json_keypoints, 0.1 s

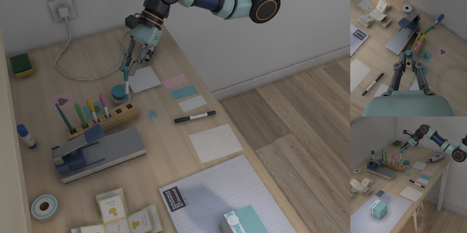R 482 -198 224, 70 0 -71, 15 -98 15, 13. Base. Camera 879 314 816, -47 -40 -79, -65 76 0
{"arm": {"points": [398.1, -197.8, 309.9, 479.9, -182.1, 221.9, 484.8, -214.0, 226.9]}, "base": [0.0, 0.0, 0.000]}

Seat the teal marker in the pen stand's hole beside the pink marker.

{"arm": {"points": [415.6, -229.7, 295.9, 499.5, -217.8, 210.2, 500.2, -237.8, 210.6]}, "base": [0.0, 0.2, 0.000]}
